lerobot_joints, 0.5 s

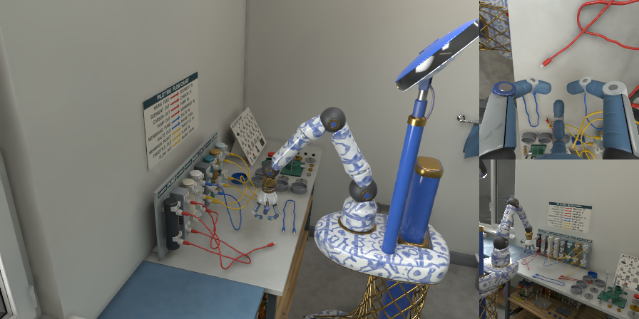R joints -18 22 -11 121 -1 34 28, 452 42 164, 6 -7 -100, 95 -31 8, 28, tips 0 -22 133, 19 11 133, -19 11 133. Torso joints 594. Base. Camera 174 1535 1158, 23 -87 -43, -96 -27 2
{"j1.pos": -18.3, "j2.pos": 22.3, "j3.pos": -10.7, "j4.pos": 121.5, "j5.pos": -1.2, "j6.pos": 33.9, "j7.pos": 27.6, "grip.pos": 20, "thumb_x.pos": 0.0, "thumb_y.pos": -22.0, "thumb_z.pos": 132.6, "index_x.pos": 18.8, "index_y.pos": 10.7, "index_z.pos": 132.6, "middle_x.pos": -19.5, "middle_y.pos": 10.8, "middle_z.pos": 132.5, "t1.pos": 593.6, "forward.pos": 0.0, "left.pos": 0.0, "turn_left.pos": 0.0}

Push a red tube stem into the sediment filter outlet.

{"j1.pos": -18.4, "j2.pos": 23.1, "j3.pos": -13.8, "j4.pos": 124.4, "j5.pos": 1.0, "j6.pos": 34.1, "j7.pos": 35.6, "grip.pos": 20, "thumb_x.pos": 0.0, "thumb_y.pos": -21.9, "thumb_z.pos": 132.6, "index_x.pos": 19.3, "index_y.pos": 11.0, "index_z.pos": 132.5, "middle_x.pos": -19.6, "middle_y.pos": 11.1, "middle_z.pos": 132.6, "t1.pos": 593.6, "forward.pos": -0.1, "left.pos": 0.0, "turn_left.pos": 0.0}
